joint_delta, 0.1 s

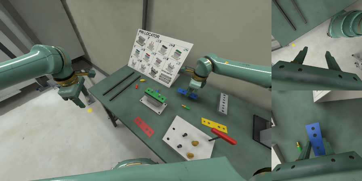R joints 88 64 -94 99 -125 94 -45, 474 -373 52, -1 -1 -100, 79 -62 0, 39. L joints 88 52 -79 121 128 -117 17, 414 214 143, -1 -2 -100, -100 -1 1, 61. Torso joints 321. Base. Camera 149 -8 502, 63 -6 -77, -10 -100 0

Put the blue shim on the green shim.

R525476512577481555592490 B500500500
